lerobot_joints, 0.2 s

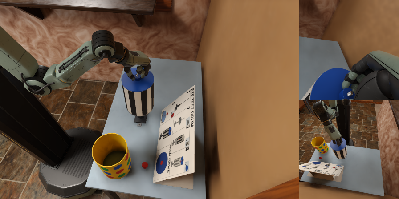R joints -14 11 117 21 -96 -28, 540 207 1114, 0 0 -100, 64 77 0, 21, tips 19 34 148, 31 73 150, 8 75 149, -14 52 67. Torso joints 842. Camera 760 -339 1715, -17 57 -80, 96 27 -1
{"j1.pos": -14.3, "j2.pos": 11.3, "j3.pos": 116.6, "j4.pos": 20.5, "j5.pos": -96.2, "j6.pos": -27.8, "grip.pos": 18, "thumb_x.pos": 19.1, "thumb_y.pos": 34.4, "thumb_z.pos": 148.5, "index_x.pos": 30.8, "index_y.pos": 72.7, "index_z.pos": 149.5, "middle_x.pos": 7.8, "middle_y.pos": 75.4, "middle_z.pos": 149.4, "ring_x.pos": -13.6, "ring_y.pos": 52.1, "ring_z.pos": 67.5, "t1.pos": 841.8}

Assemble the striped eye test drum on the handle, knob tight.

{"j1.pos": -14.3, "j2.pos": 11.1, "j3.pos": 116.4, "j4.pos": 20.5, "j5.pos": -96.0, "j6.pos": -27.9, "grip.pos": 5, "thumb_x.pos": 20.1, "thumb_y.pos": 53.4, "thumb_z.pos": 142.5, "index_x.pos": 28.8, "index_y.pos": 66.7, "index_z.pos": 147.5, "middle_x.pos": 7.4, "middle_y.pos": 64.7, "middle_z.pos": 144.8, "ring_x.pos": -13.6, "ring_y.pos": 52.2, "ring_z.pos": 67.5, "t1.pos": 841.8}
